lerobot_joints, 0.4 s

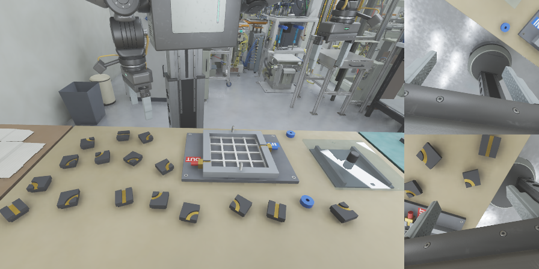R joints 109 41 -120 137 -67 -2 76, 380 -270 978, 0 0 -100, -96 -27 0, 110. L joints 125 47 -121 118 -76 19 157, 460 339 1091, 0 0 -100, 0 -100 0, 110. Torso joints 783. Base. Camera 961 -277 1265, -77 28 -57, 33 94 2
{"right_j1.pos": 109.2, "right_j2.pos": 40.6, "right_j3.pos": -120.3, "right_j4.pos": 136.7, "right_j5.pos": -67.4, "right_j6.pos": -2.3, "right_j7.pos": 76.2, "right_grip.pos": 100, "left_j1.pos": 125.4, "left_j2.pos": 46.9, "left_j3.pos": -120.7, "left_j4.pos": 118.2, "left_j5.pos": -75.8, "left_j6.pos": 19.0, "left_j7.pos": 157.3, "left_grip.pos": 100, "t1.pos": 783.0, "forward.pos": 0.0, "left.pos": 0.0, "turn_left.pos": 0.0}

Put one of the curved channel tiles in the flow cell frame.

{"right_j1.pos": 107.4, "right_j2.pos": 40.4, "right_j3.pos": -120.7, "right_j4.pos": 136.1, "right_j5.pos": -67.3, "right_j6.pos": -4.1, "right_j7.pos": 75.8, "right_grip.pos": 64, "left_j1.pos": 125.4, "left_j2.pos": 46.8, "left_j3.pos": -120.7, "left_j4.pos": 118.1, "left_j5.pos": -75.8, "left_j6.pos": 19.0, "left_j7.pos": 157.3, "left_grip.pos": 100, "t1.pos": 783.0, "forward.pos": 0.0, "left.pos": 0.0, "turn_left.pos": 0.0}
